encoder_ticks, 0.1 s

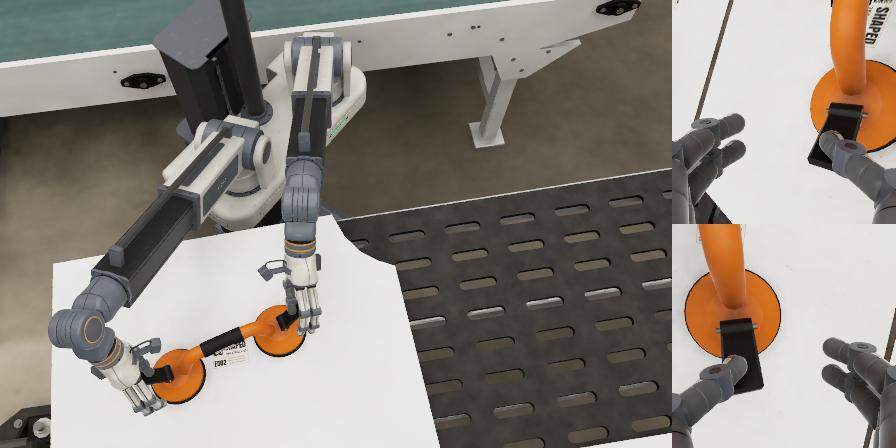R joints 69 118 239 18 -111 -32, 333 -712 120, 31 0 -95, 83 -49 27, 58, tips 0 -38 145, 12 38 147, -12 37 147. L joints -54 115 230 3 -76 26, 476 -436 129, 33 -54 -78, -78 31 -55, 57, tips 0 37 145, 12 -38 147, -12 -38 147. Torso joints 670. Camera 788 -685 1332, -28 34 -90, 80 60 -2
2834,3394,239,2253,789,1681,58,0,-38,145,12,38,147,-12,37,147,1433,3361,230,2079,1178,2344,57,0,37,145,12,-38,147,-12,-38,147,670

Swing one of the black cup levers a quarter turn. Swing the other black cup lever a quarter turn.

2845,3376,241,2247,807,1658,60,0,-40,145,12,38,147,-12,38,147,1449,3350,222,2081,1181,2325,61,0,39,146,12,-38,147,-12,-38,147,670
